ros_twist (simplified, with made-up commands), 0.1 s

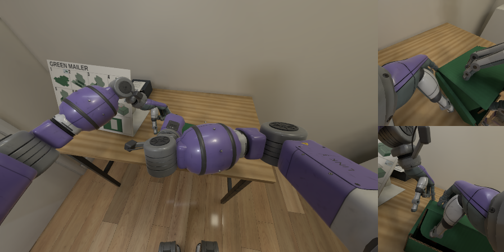R 466 72 924, 41 13 -90, 89 -27 36, 60, tips 13 -11 122, 21 64 126, 4 64 125, -13 64 121. L 528 104 879, -46 -29 -84, -78 59 22, 72, tips 15 12 123, 15 -105 124, 7 -43 74, -10 -40 66. Base. Head 0 50. Camera 164 0 1308, 64 0 -76, 0 -100 0

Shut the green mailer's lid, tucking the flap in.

right_twist: {linear: {x: -0.008, y: 0.002, z: -0.019}, angular: {x: -0.08, y: -0.17, z: 0.00}}
right_gripper: {position: 0.056}
right_thumb: {thumb_x: 0.000, thumb_y: 0.000, thumb_z: 0.000}
right_index: {index_x: 0.000, index_y: 0.000, index_z: 0.000}
right_middle: {middle_x: 0.000, middle_y: 0.000, middle_z: 0.000}
right_ring: {ring_x: 0.000, ring_y: 0.000, ring_z: 0.000}
left_twist: {linear: {x: 0.000, y: 0.000, z: 0.000}, angular: {x: 0.00, y: 0.00, z: 0.00}}
left_gripper: {position: 0.070}
left_thumb: {thumb_x: 0.000, thumb_y: 0.000, thumb_z: 0.000}
left_index: {index_x: 0.012, index_y: 0.003, index_z: -0.001}
left_middle: {middle_x: 0.000, middle_y: 0.000, middle_z: 0.000}
left_ring: {ring_x: 0.000, ring_y: 0.000, ring_z: 0.000}
cmd_vel: {linear: {x: 0.000, y: 0.000}, angular: {z: 0.00}}
head: {pan: 0.00, tilt: 0.00}
